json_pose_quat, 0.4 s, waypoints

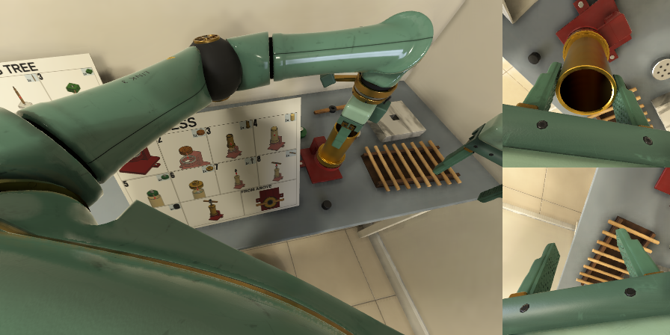R 444 -260 222, 0 0 -100, 37 93 0, 69. L 514 -45 172, 0 0 -100, 98 -19 0, 58. Base. Camera 132 28 548, 46 21 -86, 42 -91 0
{"right": {"position": [0.444, -0.260, 0.222], "rotation": [0.001, -0.189, -0.982, 0.002], "gripper": 0.069}, "left": {"position": [0.514, -0.045, 0.172], "rotation": [0.001, -0.772, -0.636, -0.001], "gripper": 0.058}, "base": [0.000, 0.000, 0.000]}

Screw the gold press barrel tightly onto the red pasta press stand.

{"left": {"position": [0.513, -0.046, 0.173], "rotation": [0.001, -0.968, -0.251, -0.002], "gripper": 0.050}}
